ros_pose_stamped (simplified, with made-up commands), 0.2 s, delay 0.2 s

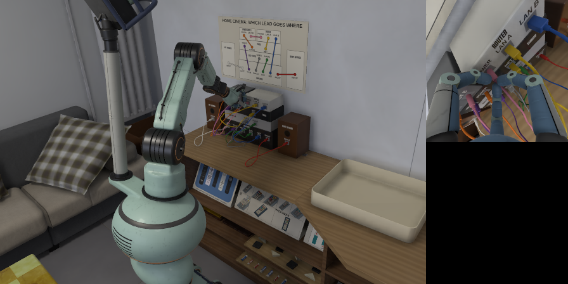R 673 232 237, 76 -14 -63, -65 -18 -74, 8, tips 0 -19 133, 8 4 135, -7 4 135. Base. Camera -662 -915 923, 61 65 -45, 70 -71 -7
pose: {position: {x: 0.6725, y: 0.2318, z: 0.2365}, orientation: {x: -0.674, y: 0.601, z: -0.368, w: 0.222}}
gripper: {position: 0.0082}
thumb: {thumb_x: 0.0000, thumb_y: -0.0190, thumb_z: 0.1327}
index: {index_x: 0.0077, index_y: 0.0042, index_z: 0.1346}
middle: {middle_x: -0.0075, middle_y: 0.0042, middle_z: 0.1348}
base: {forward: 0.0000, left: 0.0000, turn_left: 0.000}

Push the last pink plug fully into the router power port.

pose: {position: {x: 0.6793, y: 0.2311, z: 0.2358}, orientation: {x: -0.673, y: 0.601, z: -0.369, w: 0.223}}
gripper: {position: 0.0270}
thumb: {thumb_x: 0.0000, thumb_y: -0.0189, thumb_z: 0.1332}
index: {index_x: 0.0206, index_y: 0.0119, index_z: 0.1311}
middle: {middle_x: -0.0205, middle_y: 0.0117, middle_z: 0.1313}
base: {forward: 0.0004, left: 0.0000, turn_left: -0.001}
